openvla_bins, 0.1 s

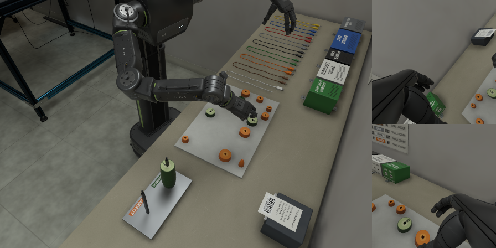R 212 -47 961, 18 27 95, 92 30 -26, 61, tips 13 2 104, 20 76 105, 5 76 105, -8 34 55, -18 33 50. L 329 -354 929, 0 66 75, -71 -52 47, 81, tips 13 10 103, 18 -89 104, 3 -90 105, -11 -90 102, -24 -88 86. Base. Camera 828, 0 -67 -75

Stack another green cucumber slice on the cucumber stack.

141 126 142 127 123 120 191 128 128 128 128 128 128 128 128 128 128 128 128 128 128 128 128 128 128 128 128 128 255 128 128 128 128 128 128 128 128 128 128 128 128 128 128 128 128 128 128
